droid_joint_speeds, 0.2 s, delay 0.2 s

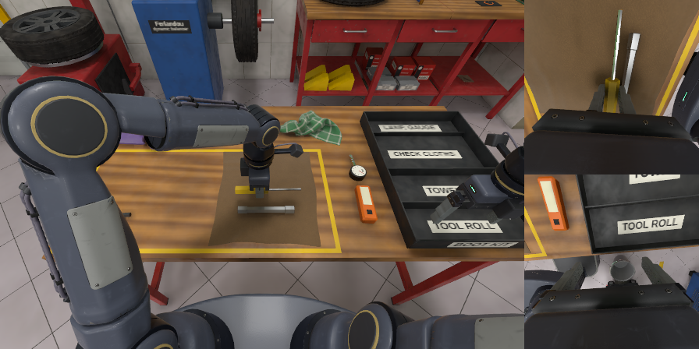R joints 22 -6 -9 106 -19 70 -26, 294 -432 150, 0 0 -100, 0 -100 0, 110. L joints -23 38 12 97 -27 61 -39, 425 7 64, 0 0 -100, -100 -2 0, 24. Torso joints 430. Base. Head 0 52. Camera 47 -1 617, 61 0 -79, 0 -100 0

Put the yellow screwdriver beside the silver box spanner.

[0.00, 0.00, 0.00, 0.00, 0.00, 0.00, 0.00, 0.00, 0.01, 0.10, -0.04, 0.05, -0.06, -0.15, 0.04, 1.00, 0.000, 0.000, 0.000, 0.00, 0.00, 0.00]
